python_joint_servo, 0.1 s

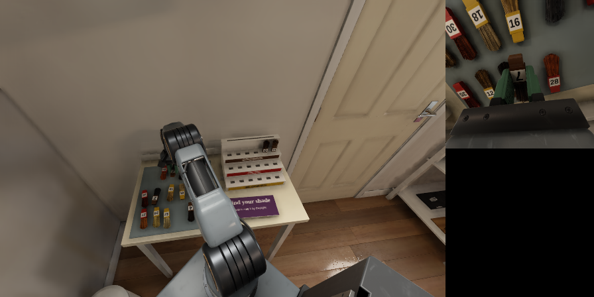R joints 20 62 67 9 65 -157, 569 -160 67, -17 22 -96, 75 66 2, 23. Torso joints 592. Base. Head -48 44. Camera -5 105 783, 48 -53 -70, -74 -67 0
arm.servo_j([0.356, 1.085, 1.165, 0.162, 1.141, -2.734])
arm.gripper.move(0.023)
torso.move(0.592)
base.move(0.000, 0.000, 0.000)
head.move(-0.835, 0.773)

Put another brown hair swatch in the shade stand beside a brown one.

arm.servo_j([0.421, 1.026, 1.273, 0.300, 1.177, -2.559])
arm.gripper.move(0.014)
